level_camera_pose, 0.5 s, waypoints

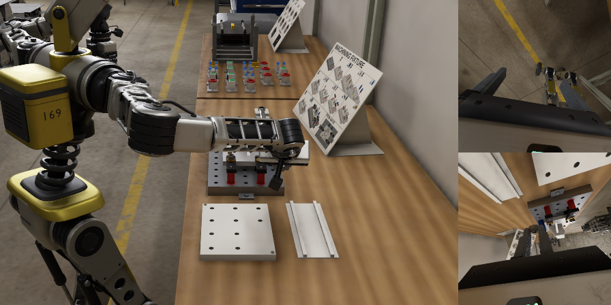R 135 553 1167, 4 67 74, -100 1 5, 16. L -412 508 1744, 0 100 0, 70 0 -71, 110. Base. Camera 690, 1 41 91, 100 -2 0
R534638542504567574400501505016 L397627686500600500570500429110 B500500500

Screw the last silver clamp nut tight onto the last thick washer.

R527637569472567569407500463000
